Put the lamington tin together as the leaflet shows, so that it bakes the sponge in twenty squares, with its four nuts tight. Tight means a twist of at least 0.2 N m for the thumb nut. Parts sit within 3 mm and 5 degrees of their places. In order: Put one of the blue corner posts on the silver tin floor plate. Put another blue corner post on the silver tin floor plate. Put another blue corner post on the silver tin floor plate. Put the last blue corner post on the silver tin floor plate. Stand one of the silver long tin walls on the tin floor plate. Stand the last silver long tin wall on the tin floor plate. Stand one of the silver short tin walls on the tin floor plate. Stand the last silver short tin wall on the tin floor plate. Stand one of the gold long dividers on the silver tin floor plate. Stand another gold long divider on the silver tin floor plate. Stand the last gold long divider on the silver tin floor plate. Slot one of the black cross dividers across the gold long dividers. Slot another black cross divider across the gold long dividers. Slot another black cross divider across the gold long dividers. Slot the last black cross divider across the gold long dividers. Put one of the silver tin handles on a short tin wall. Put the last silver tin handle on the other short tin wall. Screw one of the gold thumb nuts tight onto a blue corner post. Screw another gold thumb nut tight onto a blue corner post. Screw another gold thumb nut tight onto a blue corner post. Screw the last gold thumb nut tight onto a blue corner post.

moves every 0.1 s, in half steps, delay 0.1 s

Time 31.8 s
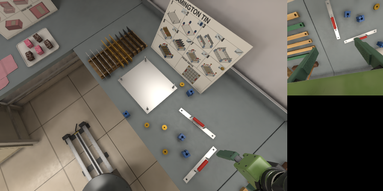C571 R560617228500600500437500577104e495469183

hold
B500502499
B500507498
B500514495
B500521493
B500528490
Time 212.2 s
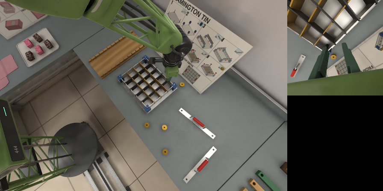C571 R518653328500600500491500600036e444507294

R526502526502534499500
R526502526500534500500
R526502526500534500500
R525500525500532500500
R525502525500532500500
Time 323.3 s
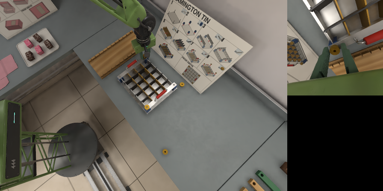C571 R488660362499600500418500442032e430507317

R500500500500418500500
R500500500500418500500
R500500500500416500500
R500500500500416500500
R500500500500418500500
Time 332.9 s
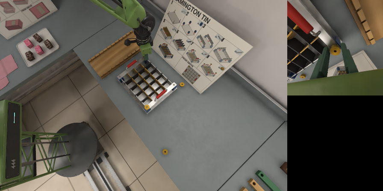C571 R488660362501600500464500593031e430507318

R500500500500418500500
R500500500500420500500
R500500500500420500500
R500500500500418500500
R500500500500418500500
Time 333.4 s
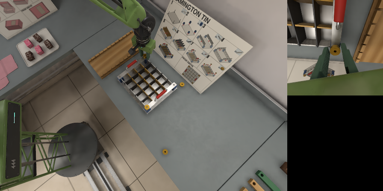C571 R488660362500600501407500537031e430507318

R500500500500418500500
R500500500500418500500
R500500500500418500500
R500500500500420500500
R500500500500420500500
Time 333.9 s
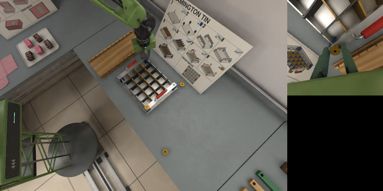C571 R488660362500600501405500469031e430507318

R500500500499418498500
R500500500499418498500
R498500501500418500500
R500500500500418500500
R500500500500420500500
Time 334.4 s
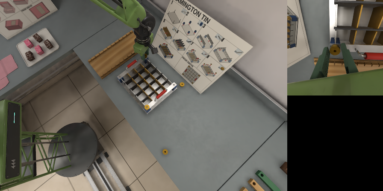C571 R488660362500600500459500409031e430507318

R500498500500426500500
R500500500500436500500
R500500500500458500500
hold
hold
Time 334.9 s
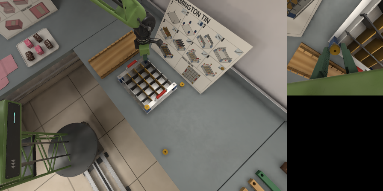C571 R488660362500600500511500401031e430507318

hold
R500500500500500500483
hold
hold
hold
hold
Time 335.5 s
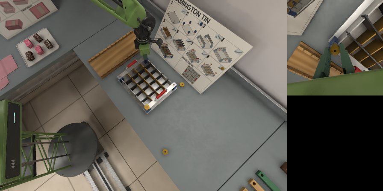C571 R488660362500600500512500401024e430507318

hold
hold
hold
R500500500500526500500
R500500500500552500500
R500500500500570500500
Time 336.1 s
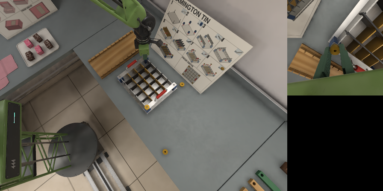C571 R488660362500600500499500400023e430507318

R500500500500578500500
R500500500500582500500
R500500500500584500500
R500500500500584500500
R500500500500584500500
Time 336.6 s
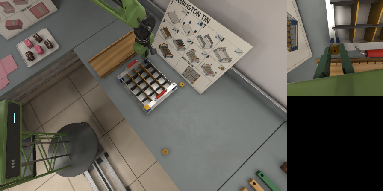C571 R488660362500600500432500426023e430507318

R500500500500582500500
R500500500500582500500
R500500500500584500500
R500500500500584500500
R500500500500584500500
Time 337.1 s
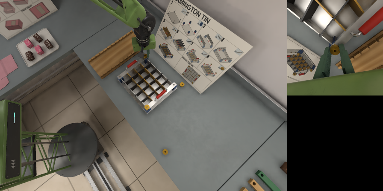C571 R488660362500600500400500495023e430507318

R499500498500584500500
R499500498500584500500
R499500498500582500500
R499500498500582500500
R499500498500584500500
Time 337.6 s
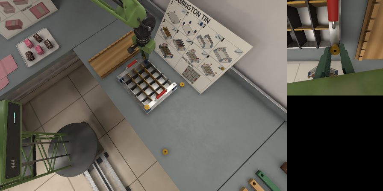C571 R488660362500600500425500566023e430507318

R499500498500584500500
R499500498500584500500
R499500498500584500500
R499500498500584500500
R500500500500584500500
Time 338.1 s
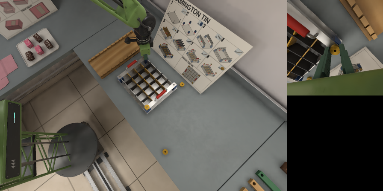C571 R488660362500600500501500600023e430508318

R500500500500582500500
R500500500500582500500
R500500500500584500500
R500500500500584500500
R500500500500584500500
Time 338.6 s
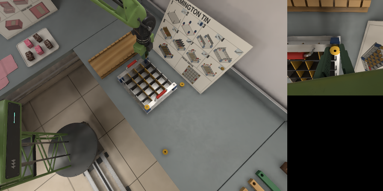C571 R488661362500600500570500571023e430508318

R500500500500584500500
R500500500500584500500
R500498500500582500500
R500498500500582500500
R500498500500584500500
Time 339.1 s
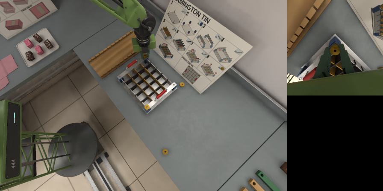C571 R488661362500600500600500510023e430508318

R500498500500584500500
R500498500500578500500
R500498500500570500500
R500498500500550500500
R500498500500524500500
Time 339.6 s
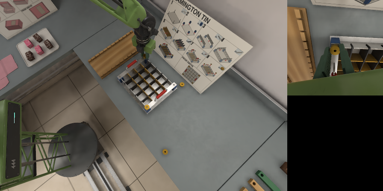C571 R488661362500600500580500440023e430507318

hold
hold
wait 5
R500498500500500500515
R500498500500500500508
hold
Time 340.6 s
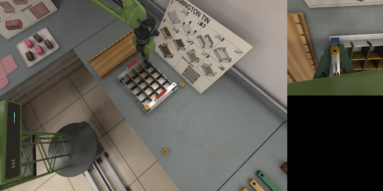C571 R488660362500600500579500438032e430507318

hold
R500500500500492500500
R500500500500476500500
R500500500500456500500
R500502500500436500500
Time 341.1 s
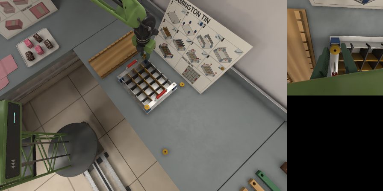C571 R488660362500600500586500448031e430507318

R500500500500422500500
R500500500500418500500
R500500500500418500500
R500500500500418500500
R500500500500418500500
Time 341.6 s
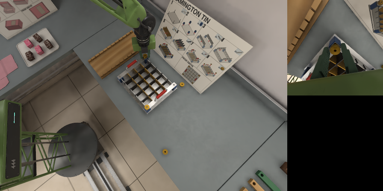C571 R488660362500600500597500525031e430507318

R500500500500420500500
R500500500500420500500
R500500500500418500500
R500500500500418500500
R500500500500418500500
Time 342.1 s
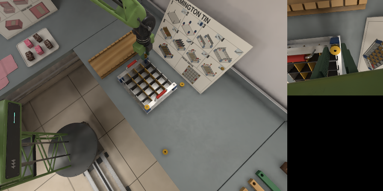C571 R488660362500600500559500580031e430507318

R500500500500418500500
R500500500500418500500
R500500500500420500500
R500500500500420500500
R500500500500418500500
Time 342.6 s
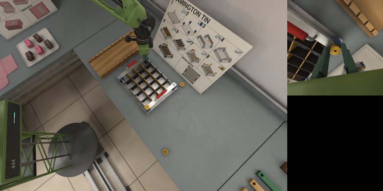C571 R488660362500600500481500598031e430507318

R500500500500418500500
R500500500500418500500
R500500500500418500500
R500500500500418500500
R500500500500418500500
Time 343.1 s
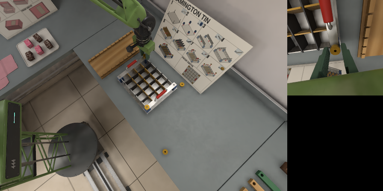C571 R488660362500600500418500557031e430507318

R500500500500418500500
R500500500500420500500
R500500500500420500500
R500500500500418500500
R500500500500418500500
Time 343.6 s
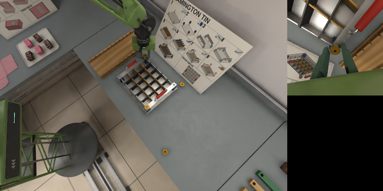C571 R488660362500600500401500485031e430507318

R500500500500418500500
R500500500500420500500
R500500500500426500500
R500500500500436500500
R500500500500462500500
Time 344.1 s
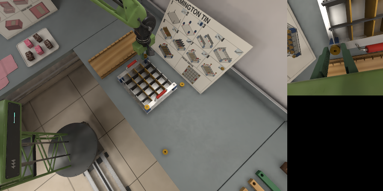C571 R488660362499600500434500425031e430507318

R500500500500486500500
hold
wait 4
R498502501
hold
hold
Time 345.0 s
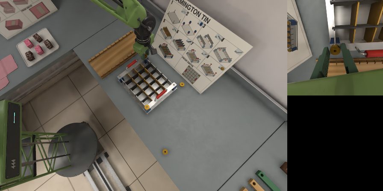C571 R488661362499600500438500421031e430508318

hold
R499500498500500500483
hold
hold
hold
hold
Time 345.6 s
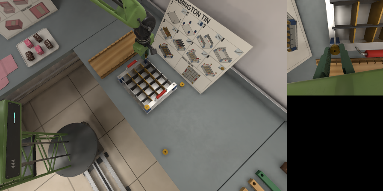C571 R488661362500600500438500421023e430508318

hold
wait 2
R500500500500526500500
R500500500500552500500
R502500499500568500500
R502500499500578500500
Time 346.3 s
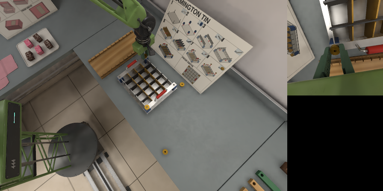C571 R488661362500600500421500439023e430508318

R500500500500582500500
R500500500500582500500
R499498498500580500500
R501500497500574500500
R501500497500562500500
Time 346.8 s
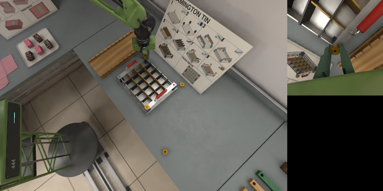C571 R488661362500600501400500508023e430508318

R499500498500538500500
hold
hold
hold
R499500498500532500500
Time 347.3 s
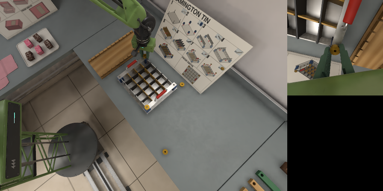C571 R488661362500600501405500531023e430508318

R501500497500566500500
R501500497500556500500
R499500498500524500500
hold
hold
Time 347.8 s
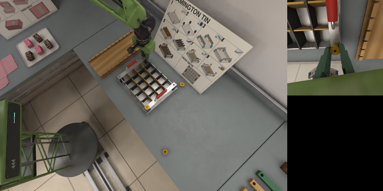C571 R488661362500600501421500561023e430508318

R499500498500534500500
R499500498500566500500
R499500498500556500500
R499500498500524500500
hold
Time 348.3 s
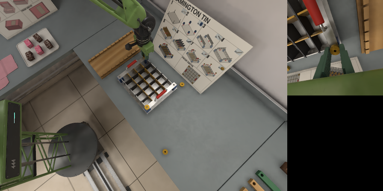C571 R488661362500600501447500585023e430507318

hold
R499500498500534500500
R499500498500566500500
R499500498500556500500
R499500498500524500500
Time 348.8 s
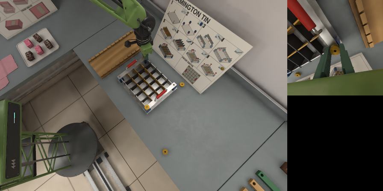C571 R488661362500600500469500595023e430507318

hold
hold
R499500498500534500500
R499500498500566500500
R499500498498556501500
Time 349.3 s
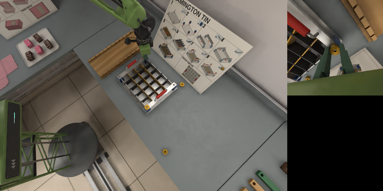C571 R488661362501600500496500600023e430507318

R499500498498524501500
R499500498500506500500
hold
hold
R499500498500534500500
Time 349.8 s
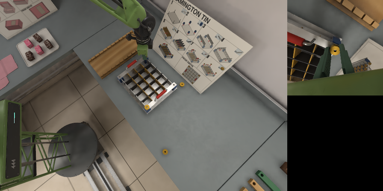C571 R488661362500600500514500599023e430508318

R499500498500566500500
R499500498500558500500
R500500500500528500500
hold
hold
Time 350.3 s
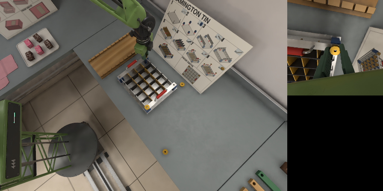C571 R488661362501600500546500589023e430508318

hold
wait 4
R499500498500518500500
R499500498500530500500
R499500498500524500500
hold
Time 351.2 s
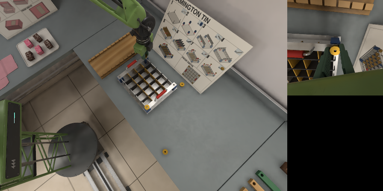C571 R488661362501600500554500584023e430507318

hold
R499500498498504501514
R499500498498504501511
R500500500500504500500
hold
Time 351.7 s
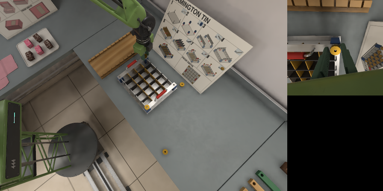C571 R488661362500600500558500581034e430508318

hold
hold
R500492500
R500482500
R500470500
R503464498
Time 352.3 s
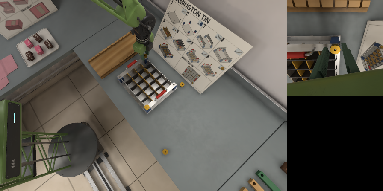C571 R488658362500600500559500581034e429505317

R518464487
R533472474500498500500
R544488465500484500500
R549498462500470500500
R550504459500464500500
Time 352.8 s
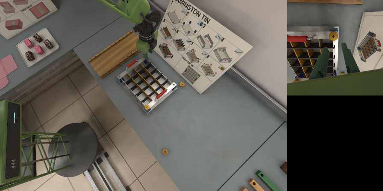C571 R495652356501600500552500585034e432503311

R552504458500462500500
R552504458500462500500
R553504460500462500500
R551504461500462500500
R551502461500464500500
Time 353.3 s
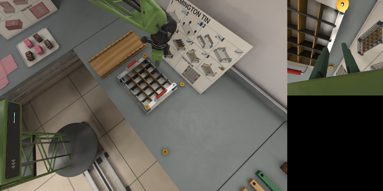C571 R509653345500600500519500598034e440507303

R550504459500464500500
R552504458499462498500
R552504458499462498500
R551502461500462500500
R551504461500464500500
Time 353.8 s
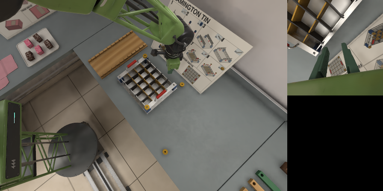C571 R523653335500600500484500599034e447512296

R553504460500464500500
R553506460500462500500
R549510462500462500500
R538524471499462498500
R527542479499466498500
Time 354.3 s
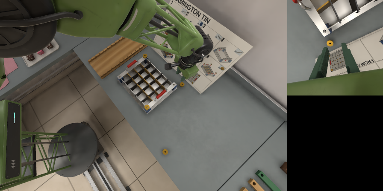C571 R535655325500600500455500589034e454518290

R514556489500478500500
R504562495
R500556500
R500546500
R500532500
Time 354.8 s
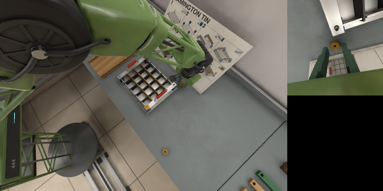C571 R539670322500600500440500580034e460529290

R500522500
hold
hold
R500500500
hold
R500502500500500500480
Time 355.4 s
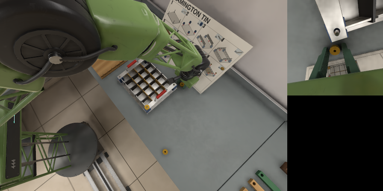C571 R539674322500600500440500580034e461531290

hold
R500500500
hold
hold
hold
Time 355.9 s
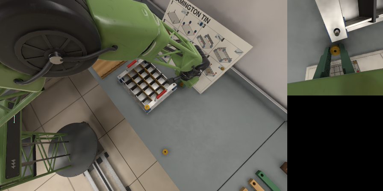C571 R539674322500600500440500580023e461531290

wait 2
R500498500
R500496500
R500494500
R500490500
R500488500500498500500
R500484500500492500500
